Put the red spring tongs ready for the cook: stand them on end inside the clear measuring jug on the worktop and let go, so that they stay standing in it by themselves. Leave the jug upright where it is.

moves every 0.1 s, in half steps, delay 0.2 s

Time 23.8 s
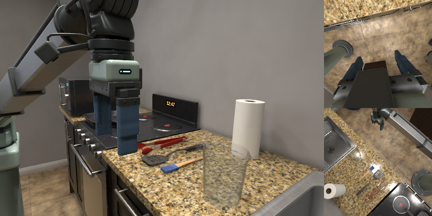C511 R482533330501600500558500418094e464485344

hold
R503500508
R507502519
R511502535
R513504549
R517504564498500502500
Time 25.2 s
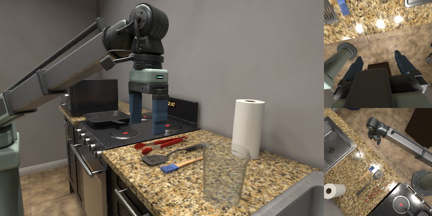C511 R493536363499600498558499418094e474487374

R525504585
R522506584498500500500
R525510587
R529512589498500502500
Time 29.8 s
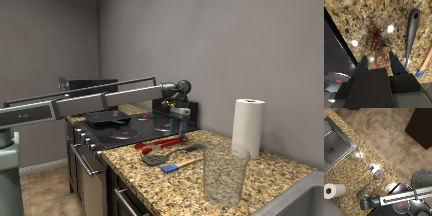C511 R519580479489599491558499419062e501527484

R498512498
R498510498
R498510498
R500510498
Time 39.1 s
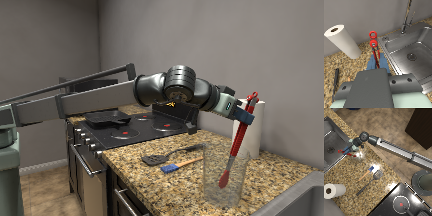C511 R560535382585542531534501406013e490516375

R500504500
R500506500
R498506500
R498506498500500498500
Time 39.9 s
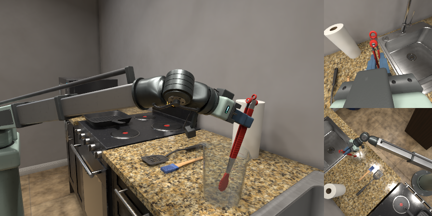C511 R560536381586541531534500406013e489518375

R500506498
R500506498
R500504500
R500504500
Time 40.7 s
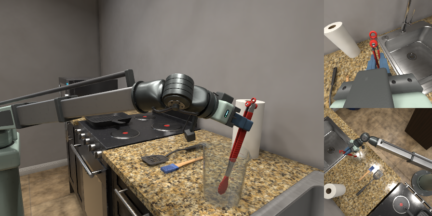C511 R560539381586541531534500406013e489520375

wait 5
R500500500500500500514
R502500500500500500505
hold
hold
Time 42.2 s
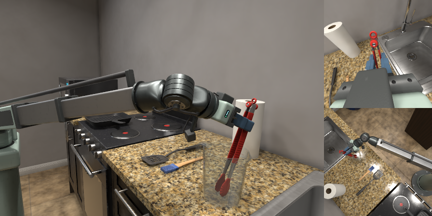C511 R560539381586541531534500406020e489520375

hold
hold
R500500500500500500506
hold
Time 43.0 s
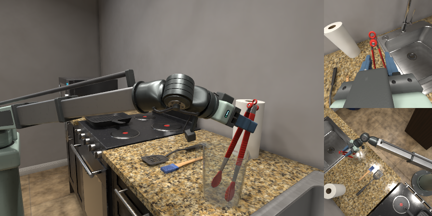C511 R560539381586541531534500406045e489520375

hold
hold
hold
hold
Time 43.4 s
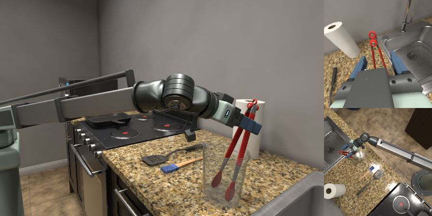C511 R560539381586541531534500406070e489520375

R493496497500500500524
R485492496
R475486492
R466480487
R459472482
R455466482
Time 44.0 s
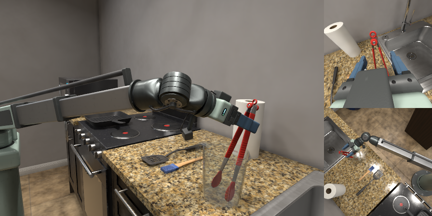C511 R557537381586541531534500406070e487519374

R455466482
R451466483
R447466482
R447468483
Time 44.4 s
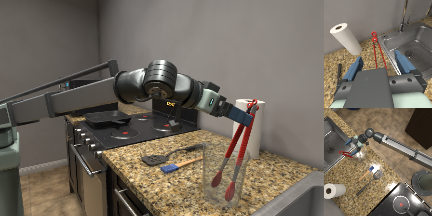C511 R548531377586541531534500406094e479513371

R449466481
R452466479
R457470482
R463476485
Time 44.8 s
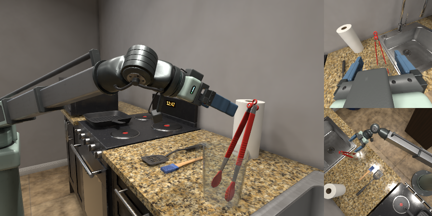C511 R537524373586541531534500406094e468507368

R472482488
R481488493
R492494497
hold
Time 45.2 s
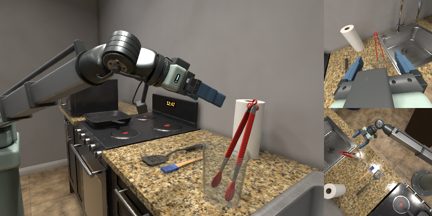C511 R530519370586541531534500406094e461502365

hold
hold
hold
hold
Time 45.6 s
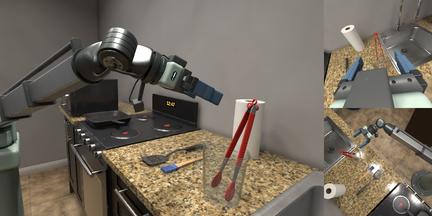C511 R528518369586541531534500406094e460501365

hold
hold
hold
hold
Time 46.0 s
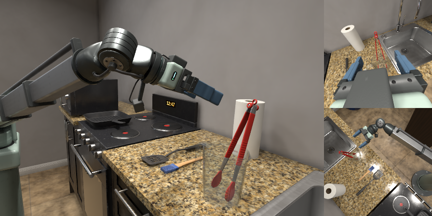C511 R528518369586541531534500406094e460501365

hold
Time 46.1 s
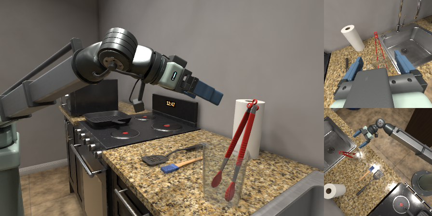C511 R528518369586541531534500406094e460501365

hold
hold
hold
hold
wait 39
done
